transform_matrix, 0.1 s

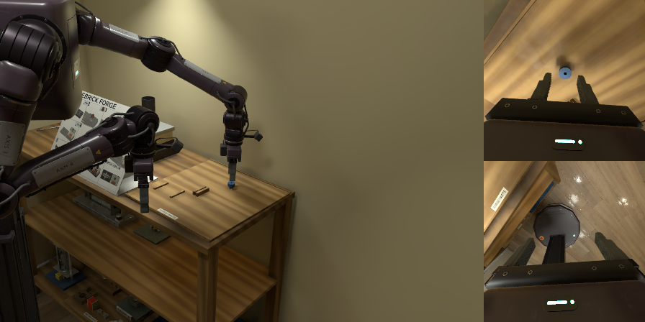R 288 -107 187, 0 0 -100, 0 -100 0, 110. L 598 251 63, 0 0 -100, -11 -99 0, 46. Base. Camera 284 -1176 776, 22 89 -41, 98 -21 6
right matrix: 1.000 0.000 -0.003 0.288 0.000 -1.000 -0.001 -0.107 -0.003 0.001 -1.000 0.187; gripper: 0.110
left matrix: 0.994 -0.114 0.001 0.598 -0.114 -0.994 0.002 0.251 0.001 -0.002 -1.000 0.063; gripper: 0.046
base: 0.000 0.000 0.000

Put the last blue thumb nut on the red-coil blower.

right matrix: 1.000 0.000 -0.001 0.288 0.000 -1.000 -0.001 -0.107 -0.001 0.001 -1.000 0.187
left matrix: 0.994 -0.113 0.001 0.599 -0.113 -0.994 0.002 0.250 0.001 -0.002 -1.000 0.055
